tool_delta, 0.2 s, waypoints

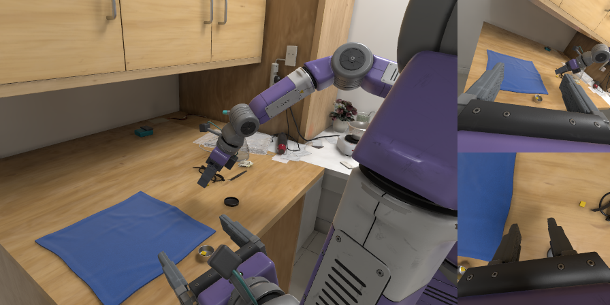R -49 433 801, -45 88 13, 29 0 96, 46. L -32 299 349, -54 7 84, 80 -26 54, 94. Camera 1279, 2 40 92, 100 -4 0

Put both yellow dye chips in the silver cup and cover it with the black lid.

R508547517499503501500 L500500500
